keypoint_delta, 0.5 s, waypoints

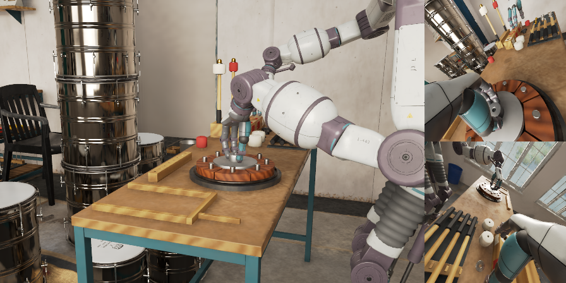R 232 265 1820, 0 100 0, -54 0 -84, 119, tips 21 -14 151, 34 130 154, 9 130 155. L 73 318 1235, -1 100 2, 41 2 -91, 30, tips 21 -33 153, 34 -83 155, 9 -83 154. Camera 390, 0 22 98, 100 -1 0

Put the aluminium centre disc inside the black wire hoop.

R500500500t500500500i500499500m500500500 L500513500494499513506500486t504465487i497521493m500517493
